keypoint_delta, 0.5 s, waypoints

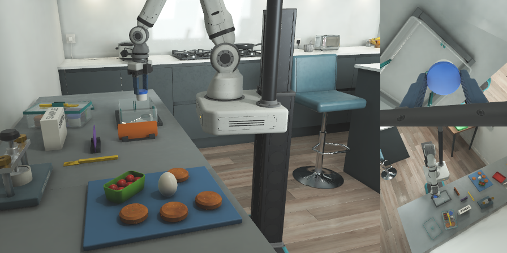R -211 277 1325, -4 100 5, 47 -2 88, 50. Base. Camera 383, -1 32 95, 100 2 0

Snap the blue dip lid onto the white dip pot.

R501524496509501512494498498 B500500500
